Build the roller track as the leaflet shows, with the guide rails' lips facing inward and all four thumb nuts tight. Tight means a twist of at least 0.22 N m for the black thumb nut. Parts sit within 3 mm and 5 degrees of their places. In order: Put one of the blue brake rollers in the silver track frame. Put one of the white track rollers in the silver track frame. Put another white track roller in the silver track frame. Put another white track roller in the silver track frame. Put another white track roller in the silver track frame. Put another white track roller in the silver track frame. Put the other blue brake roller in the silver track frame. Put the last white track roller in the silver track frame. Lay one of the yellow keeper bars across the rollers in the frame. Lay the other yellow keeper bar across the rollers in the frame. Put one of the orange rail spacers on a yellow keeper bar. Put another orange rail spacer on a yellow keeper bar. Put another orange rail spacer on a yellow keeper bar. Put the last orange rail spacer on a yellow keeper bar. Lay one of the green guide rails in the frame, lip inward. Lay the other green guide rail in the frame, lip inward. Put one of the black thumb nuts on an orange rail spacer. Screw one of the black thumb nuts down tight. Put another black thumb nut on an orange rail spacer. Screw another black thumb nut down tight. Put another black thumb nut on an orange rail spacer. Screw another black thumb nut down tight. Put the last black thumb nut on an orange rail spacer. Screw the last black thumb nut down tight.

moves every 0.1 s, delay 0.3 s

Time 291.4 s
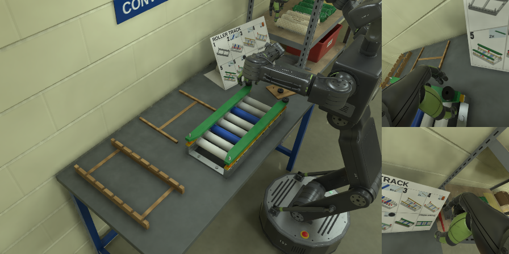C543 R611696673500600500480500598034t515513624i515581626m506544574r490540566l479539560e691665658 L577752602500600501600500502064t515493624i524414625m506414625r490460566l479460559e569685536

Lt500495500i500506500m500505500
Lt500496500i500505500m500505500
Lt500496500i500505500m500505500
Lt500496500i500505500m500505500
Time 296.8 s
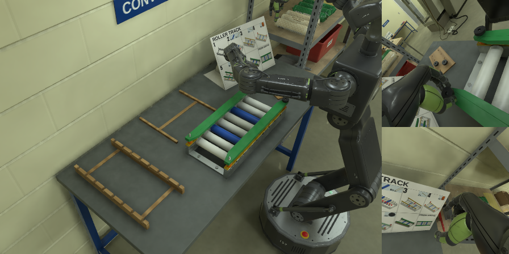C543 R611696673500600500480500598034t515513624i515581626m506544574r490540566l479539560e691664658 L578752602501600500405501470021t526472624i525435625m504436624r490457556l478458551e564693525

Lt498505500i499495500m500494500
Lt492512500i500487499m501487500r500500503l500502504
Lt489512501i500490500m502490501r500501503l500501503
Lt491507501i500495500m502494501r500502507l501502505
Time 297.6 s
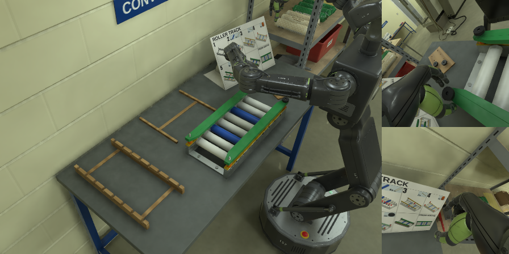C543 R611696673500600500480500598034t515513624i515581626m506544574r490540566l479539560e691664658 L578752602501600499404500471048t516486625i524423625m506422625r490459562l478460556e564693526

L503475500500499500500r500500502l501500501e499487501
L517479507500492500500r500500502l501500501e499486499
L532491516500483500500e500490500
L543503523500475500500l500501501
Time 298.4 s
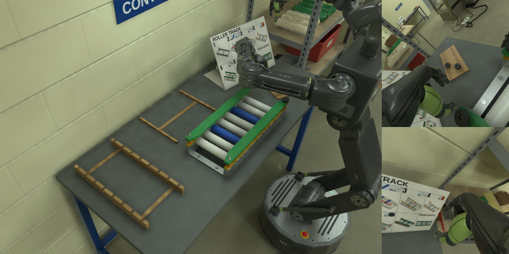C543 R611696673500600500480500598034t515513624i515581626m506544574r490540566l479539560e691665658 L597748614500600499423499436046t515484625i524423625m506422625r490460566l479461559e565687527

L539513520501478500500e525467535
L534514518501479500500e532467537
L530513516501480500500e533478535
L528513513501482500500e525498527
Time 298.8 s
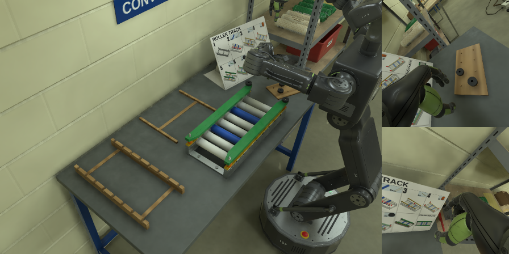C543 R611696673500600500480500598034t515513624i515581626m506544574r490540566l479539560e691665658 L613754624500600499449499414046t515484625i524423625m506422625r490460566l478461559e572676540

L527513512501483500500e516518521
L524513513501484500500e510531516
L519518511501489500500e506540511
L514520507501494500500e503540507
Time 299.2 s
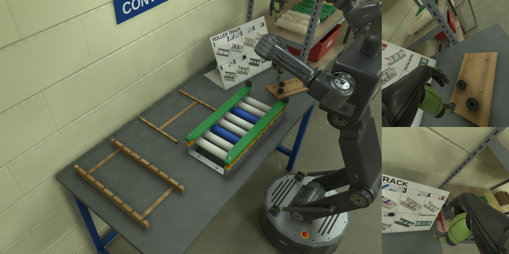C543 R611696673500600500480500598034t515513624i515581626m506544574r490540566l479539560e691665658 L627761632500600499477500403046t515484625i524423625m506422625r490460566l479461559e583673553

L507511502e503524504
Le501510501
L500499498
L500499499500500500500
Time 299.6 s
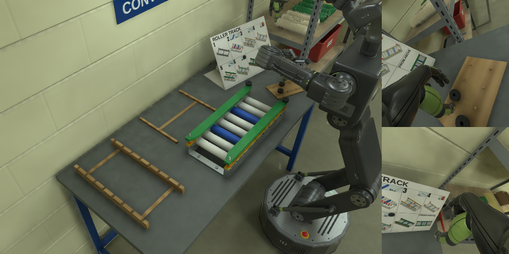C543 R611696673500600500480500598034t515513624i515581626m506544574r490540566l479539560e691665658 L632768635501600500485500401046t515484625i524423625m506422625r490460566l479461559e585687556

hold
hold
L499508499t500499500m500501500e499512498
L498518499e499525497
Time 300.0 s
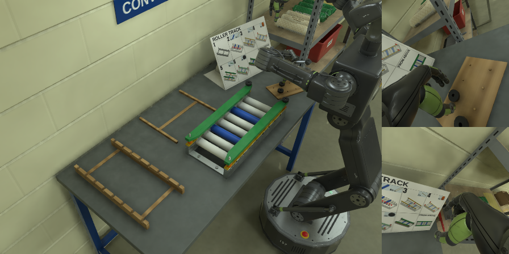C543 R611696673500600500480500598034t515513624i515581626m506544574r490540566l479539560e691665658 L632768635501600500485500401046t515484625i524423625m506422625r490460566l478461559e585688556

L498520499e500529497
L499517499e500528495
L501509498e500517496
hold
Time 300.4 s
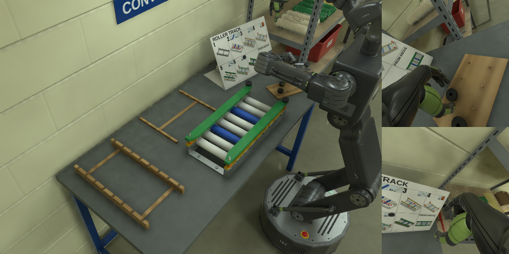C543 R611696673500600500480500598034t515513624i515581626m506544574r490540566l479539560e691665658 L631774635501600500485500401045t515483625i524423625m506423625r490460566l479461559e584696555

hold
hold
Lt500495500i500505500m500505500
hold
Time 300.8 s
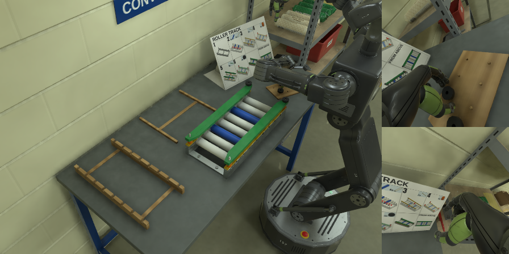C543 R611696673500600500480500598034t515513624i515581626m506544574r490540566l479539560e691665658 L631776635501600500485500401045t515483625i524423625m506423625r490460566l479461559e584700554

Lt500495500i500505500m500505500
Lt500495500i500505500m500505500
Lt500496500i500505500m500505500
Lt500495500i500505500m500505500
Lt500495500i500505500m500506500
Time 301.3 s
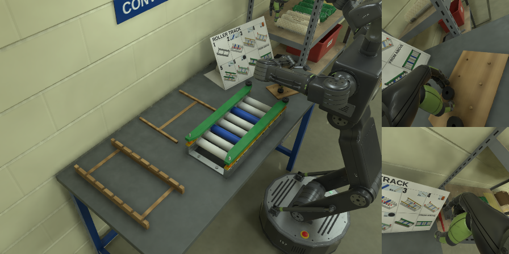C543 R611696673500600500480500598034t515513624i515581626m506544574r490540566l479539560e691665658 L631776635501600500485500401033t515477625i524429625m506430626r490460566l479461559e584700554

Lt499500500i500503500m500500499
Lt500492498i499503499m500503498r500499499
Lt501485496i499505498m500506497r500500497l501499498
Lt502480494i498507498m500509497
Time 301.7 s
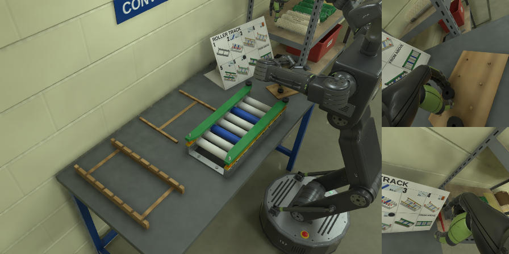C543 R611696673500600500480500598034t515513624i515581626m506544574r490540566l479539560e691665658 L631776635501600500485500401027t515476625i524434626m506433626r490460566l478461559e584700554

Lt502482495r500500497l501500497
Lt501483495i499509498m500510497r500500497l500500498
Lr500500497l500500498
L500497499r500500497l500500498
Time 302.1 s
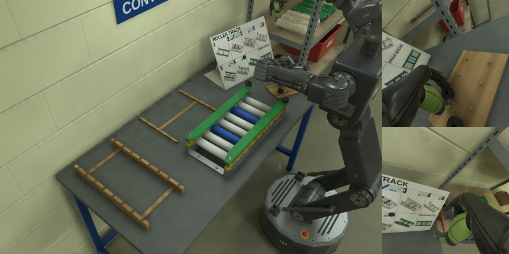C543 R611696673500600500480500598034t515513624i515581626m506544574r490540566l479539560e691665658 L631776635501600500485500401025t516473624i524433625m506433625r490460562l479461557e584700554

L500486499e498502498
L500471498i498508498r500499497l500499498e494503494
L499456497e491505490
L496445495500499500500l500499498e490492492
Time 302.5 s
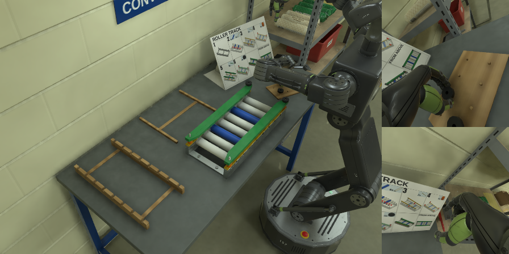C543 R611696673500600500480500598034t515513624i515581626m506544574r490540566l479539560e691665658 L631773635501600500485500401025t516474624i524434625m506433625r490460559l479460554e584700553

L484448486500493500500e484482487
L471457476500487500500r499499499l500499498e478478479
L460472467500481500500
L453484463499476500500
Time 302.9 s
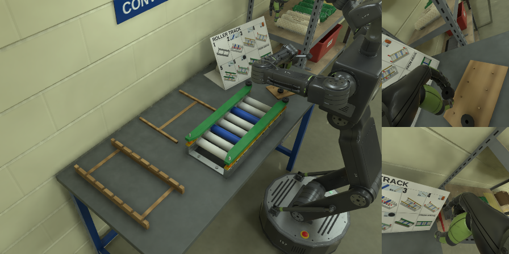C543 R611696673500600500480500598034t515513624i515581626m506544574r490540566l479539560e691665658 L628754633500600500489500401025t516473624i524434625m506433625r490459557l478459552e578697548

L451492460499474500500r500498499
L451495460500475500500e479496460
L452498460500476500500e483496461
L451498458499475500500e485498459
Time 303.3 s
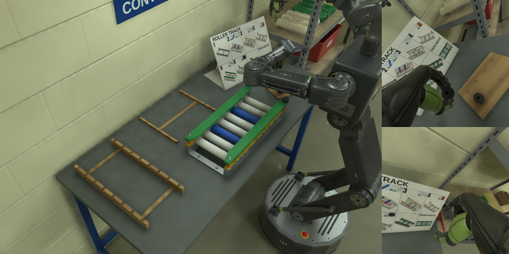C543 R611696673500600500480500598034t515513624i515581626m506544574r490540566l479539560e691665658 L610745618500600500522500402025t516473624i524434625m506433625r490458556l478458551e567693532

L452498456499475500500e487498457
L453498455499474500500e490498458
L457497453499474500500e493498459
L460497450499474500500e495497457
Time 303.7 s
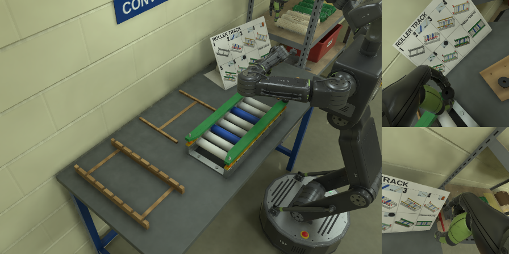C543 R611696673500600500480500598034t515513624i515581626m506544574r490540566l479539560e691665658 L589744600501600501555500417025t516473624i524434625m506433625r490457556l478458551e561692514

L463497447500474500500e498498455
L465497446500474500500e501498456
L469498445499476500500e504498457
L472498443499476500500e507497456
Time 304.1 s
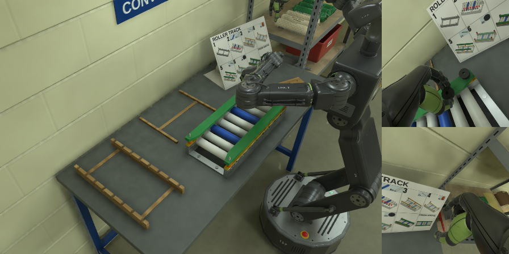C543 R611696673500600500480500598034t515513624i515581626m506544574r490540566l479539560e691665658 L572743579501600501583500444025t516473624i524434625m506433625r490457556l478458551e559691494

L476497442499477500500e510497455
L478497441499478500500e513496453
L481498439499477500500e517498453
L484497438500477500500e521496453
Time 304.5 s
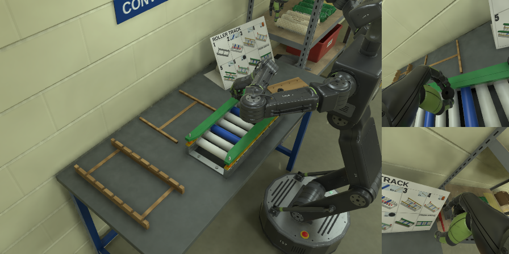C543 R611696673500600500480500598034t515513624i515581626m506544574r490540566l479539560e691664658 L559742551500600501598500480025t516473624i524434625m506433625r490457556l478458551e562690474

L486496437500478501500
L489498437499479500500
L490496438499479500500
L490497438499478500500
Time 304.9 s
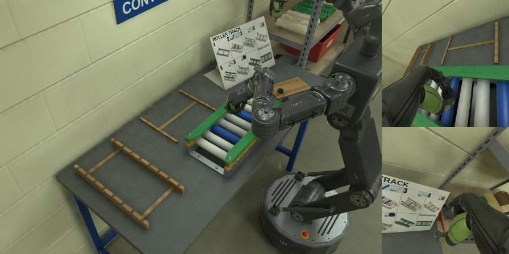C543 R611696673500600500480500598034t515513624i515581626m506544574r490540566l479539560e691665658 L552741524500600501599500513025t516473624i524434625m506433625r490457556l478458551e572688453

L490498439499478500500
L490498438499478500500
L490499440500478500500
L491503444500479500500
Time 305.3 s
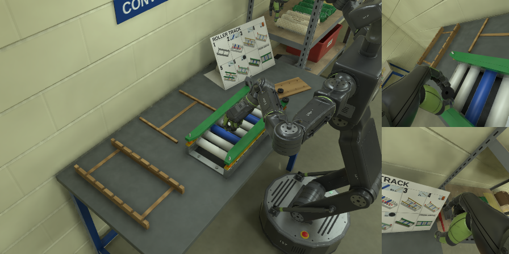C543 R611696673500600500480500598034t515513624i515581626m506544574r490540566l479539560e691665658 L548740497500600501590500544025t516473624i524434625m506433625r490457556l478458551e588687436

L495511458499485500500
L498515476499493500500
L499510490
hold
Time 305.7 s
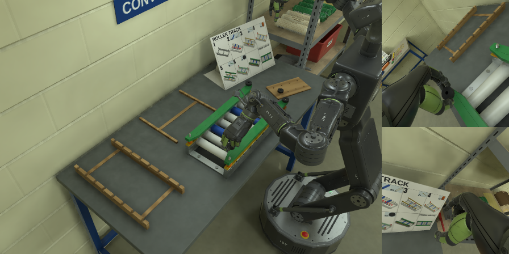C543 R611696673500600500480500598034t515513624i515581626m506544574r490540566l479539560e690665658 L545744476500600501575499566025t516473624i524434625m506433625r490457556l478458551e601685427

hold
hold
L502499500500500501500
hold
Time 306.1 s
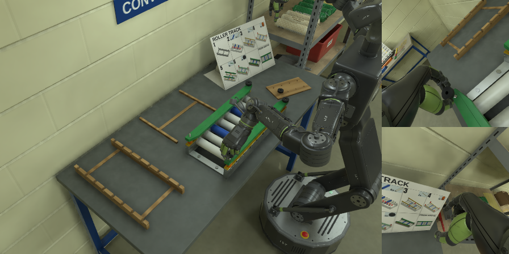C543 R611696673500600500480500598034t515513624i515581626m506544574r490540566l479539560e690665658 L544746475500600500575500566025t516473624i524434625m506433625r490457556l478458551e602685426

L502501501
L502504502
L502506503
L501505502
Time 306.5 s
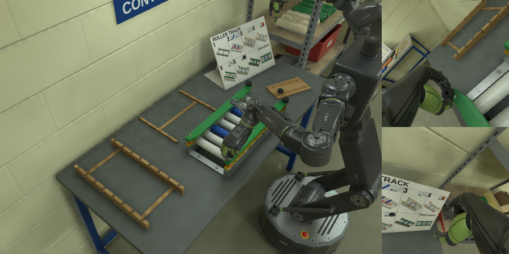C543 R611696673500600500480500598034t515513624i515581626m506544574r490540566l479539560e690665658 L544746475500600500575500566025t516473624i524434625m506433625r490457556l478458551e602685426

L501505500
L502505500
L502503500
hold
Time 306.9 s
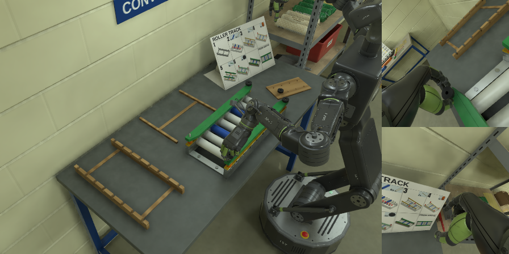C543 R611696673500600500480500598034t515513624i515581626m506544574r490540566l479539560e690665658 L544749475500600500575500566025t516473624i524434625m506433625r490457556l478458551e601685427

hold
hold
hold
hold
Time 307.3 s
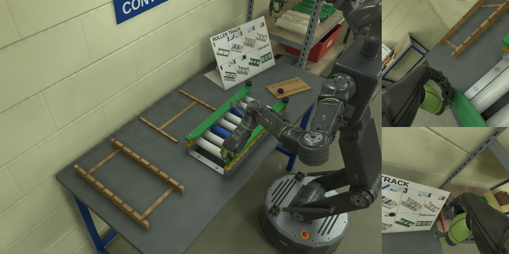C543 R611696673500600500480500598034t515513624i515581626m506544574r490540566l479539560e690665658 L544750475499600500575500566025t516474624i524434625m506433625r490457556l478458551e601685427

L502498501
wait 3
L502499501
L502500501500502500500
L502500500500515500500
L502500500500529500500e527498487
L503500500500539500500
L503500500500544500500
